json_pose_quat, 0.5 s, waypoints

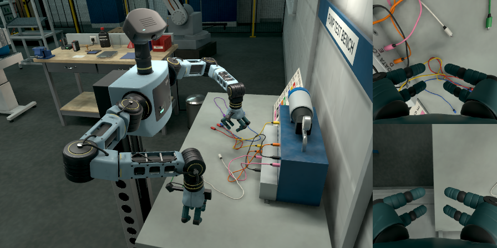R 345 -400 184, 0 0 -100, 1 100 0, 29, tips 19 -22 109, 19 23 109, -19 23 109, -19 -23 109. L 396 223 145, 0 1 -100, -94 33 1, 29, tips 19 22 109, 19 -23 109, -19 -23 109, -19 23 109. Base. Camera 533 -1035 917, -26 83 -50, 96 26 -6
{"right": {"position": [0.345, -0.400, 0.184], "rotation": [0.001, 0.005, 1.000, -0.001], "gripper": 0.029, "thumb": [0.019, -0.022, 0.109], "index": [0.019, 0.023, 0.109], "middle": [-0.019, 0.023, 0.109], "ring": [-0.019, -0.023, 0.109]}, "left": {"position": [0.396, 0.223, 0.145], "rotation": [0.002, -0.577, 0.816, 0.006], "gripper": 0.029, "thumb": [0.019, 0.022, 0.109], "index": [0.019, -0.023, 0.109], "middle": [-0.019, -0.023, 0.109], "ring": [-0.019, 0.023, 0.109]}, "base": [0.000, 0.000, 0.000]}

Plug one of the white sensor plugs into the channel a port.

{"left": {"position": [0.350, 0.161, 0.088], "rotation": [-0.007, -0.832, 0.555, -0.002], "index": [0.019, -0.022, 0.109]}}
